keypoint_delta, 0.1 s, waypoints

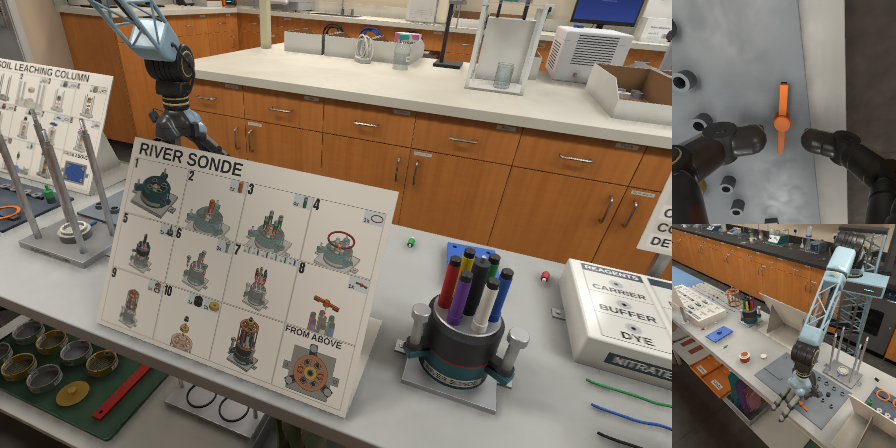R -365 438 942, 0 100 0, 55 0 83, 29, tips 0 -27 158, 30 125 157, 0 25 160, -30 124 157. Base. Camera 480, 3 51 86, 100 -6 0

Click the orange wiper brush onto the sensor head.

R500504500500499500500499500t500500501i500500500m500500500r500500500 B500500500
